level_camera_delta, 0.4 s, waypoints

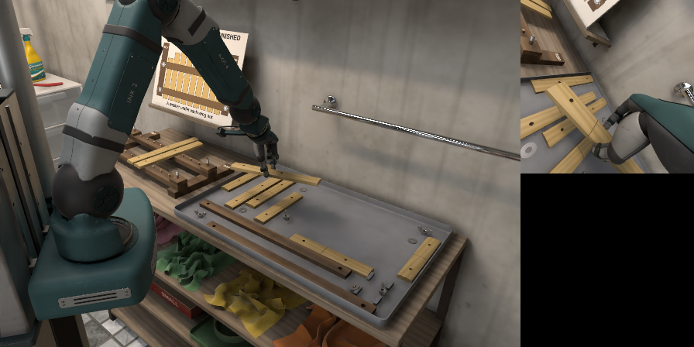R 28 522 1041, 14 99 -8, 43 1 90, 18, tips 15 24 124, 15 69 126, 6 45 63. Base. Camera 650, 0 46 89, 100 0 0

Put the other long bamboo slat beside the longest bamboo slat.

R380490535495463495485t502520495i503482495m500500500 B500500500
